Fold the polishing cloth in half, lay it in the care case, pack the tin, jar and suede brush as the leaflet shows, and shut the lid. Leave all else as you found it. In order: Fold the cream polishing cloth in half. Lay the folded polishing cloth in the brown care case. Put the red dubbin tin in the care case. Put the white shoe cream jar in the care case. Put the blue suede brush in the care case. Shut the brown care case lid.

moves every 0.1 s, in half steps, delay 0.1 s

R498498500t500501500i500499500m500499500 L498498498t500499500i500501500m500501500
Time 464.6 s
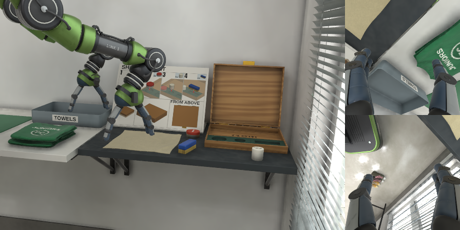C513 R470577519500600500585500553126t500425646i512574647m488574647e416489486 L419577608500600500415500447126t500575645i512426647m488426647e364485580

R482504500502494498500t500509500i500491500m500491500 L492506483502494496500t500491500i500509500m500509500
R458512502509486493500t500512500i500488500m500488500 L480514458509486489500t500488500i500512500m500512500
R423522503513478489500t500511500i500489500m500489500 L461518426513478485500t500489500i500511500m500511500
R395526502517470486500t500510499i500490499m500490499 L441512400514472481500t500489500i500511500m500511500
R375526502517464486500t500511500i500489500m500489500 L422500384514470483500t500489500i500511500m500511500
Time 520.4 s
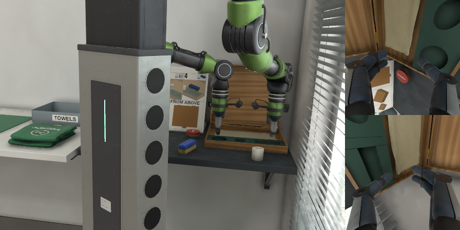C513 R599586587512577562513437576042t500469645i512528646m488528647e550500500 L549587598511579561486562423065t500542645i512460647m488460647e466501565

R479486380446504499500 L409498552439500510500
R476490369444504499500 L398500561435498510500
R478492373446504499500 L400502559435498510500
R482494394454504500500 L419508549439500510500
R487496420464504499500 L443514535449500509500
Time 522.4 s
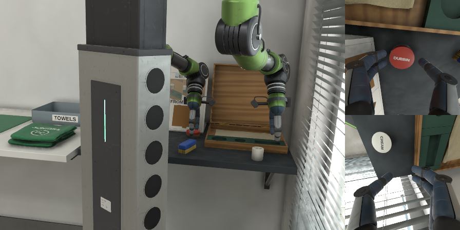C513 R594584553513598516516482597040t500470645i512528646m488528647e544501492 L525597610500600500483500401068t500543645i512458647m488458647e473500575

hold
Lt500496500i500504500m500504500
Lt500495500i500505500m500505500
Lt500495500i500505500m500505500
Lt500495500i500505500m500505500
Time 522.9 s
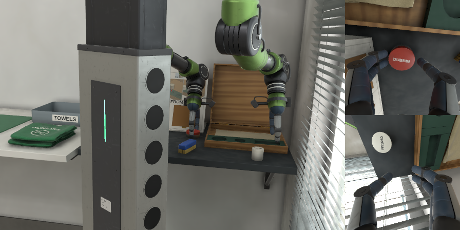C513 R594584553513598516516482597040t500470645i512528646m488528647e544501492 L525598610500600500483500401061t500540645i512462647m488461647e473500576

Lt500495500i500505500m500505500
Lt500495500i500505500m500505500
Lt500495500i500505500m500505500
Lt500495500i500499500m500505500
Lt500499500i500501500m500501500
Lt500495499i500505499m500504499
Lt500490498i500510498m500508498
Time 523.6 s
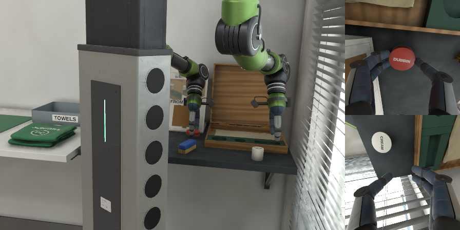C513 R594584553513598516516482597040t500470645i512528646m488528647e544501492 L525598610500600500483500401049t500533645i512467647m488468647e473500576

Lt500486497i500512498m500511498
L500500500t500487497
Lt500486497i500511498m500511498
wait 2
L502480496500506500500
L507460489500514500500
L523444470500530500500
L541438448500542500500
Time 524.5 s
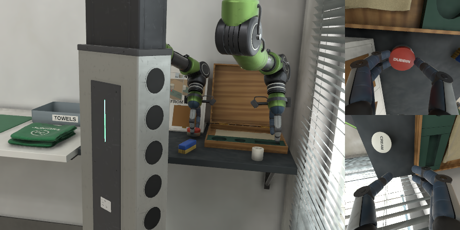C513 R594584553513598516516482597040t500470645i512528646m488528647e544501492 L526595609500600500478500402047t500532645i512467646m488468647e472500575

L567450424500556500500
L585466410500564500500
L591486408500564500500
L586498418500558500500
L564512438498546500500
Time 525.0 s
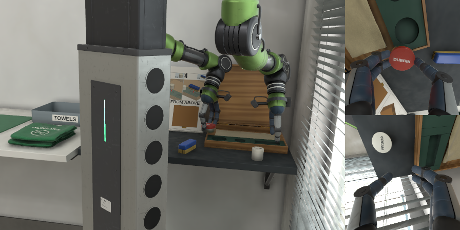C513 R594584553513598516516482597040t500470645i512528646m488528647e544501492 L540587593500600501442500419047t500532645i512468646m488468647e477500573

L540520460498536500500
L518518478498522500500
hold
hold
hold
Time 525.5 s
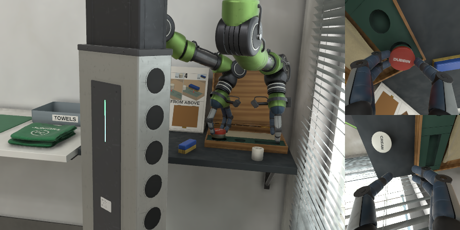C513 R594584553513598516516482597040t500470645i512528646m488528647e544501492 L548591587500600500427500432047t500532645i512467646m488468647e487497573

hold
hold
L502504500
L504508500
L504514500
L502518500
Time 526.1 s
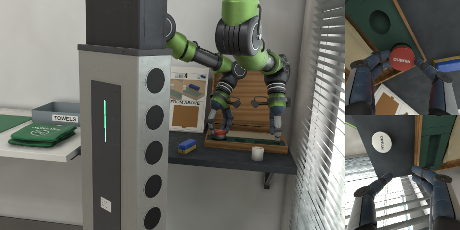C513 R594584553513598516516482597040t500470645i512528646m488528647e544501492 L548592587500600500427500432047t500532645i512467646m488468647e488497574

L502520500
L500522500
L498516500
hold
hold
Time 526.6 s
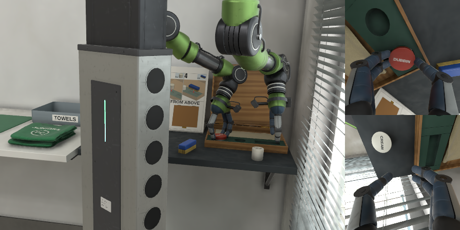C513 R594584553513598516516482597040t500470645i512528646m488528647e544501492 L549596587500600500427500432047t500532645i512468646m488468647e491496575

hold
Lt500490498i500508499m500508499
Lt500497500i500503500m500503500
Lt500501500i500499500m500499500
Lt500502500i500498500m500498500
Lt500503500i500497500m500497500
Lt500503500i500496500m500496500
Lt500503500m500496500
Li500496500m500496500
Lm500496500
hold
R494498497498498500500t500496500i500505500m500505500 L498496500i500498500
R475500492492484503500t500493500i500507500m500507500 L498478500502500498500m500498500
